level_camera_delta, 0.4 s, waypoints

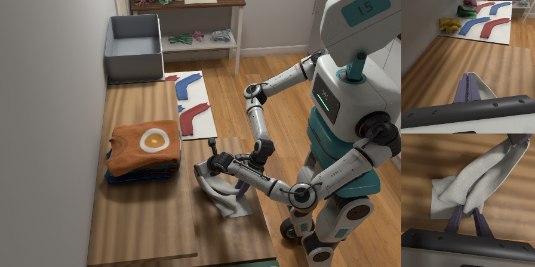R 166 1219 1022, -31 95 -2, -8 0 100, 34. L -8 1138 1085, -38 71 60, 85 0 53, 4. Base. Camera 2006, 0 66 75, 100 0 0

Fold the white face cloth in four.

R500499499500499500490 L501499500500500500497 B500500500
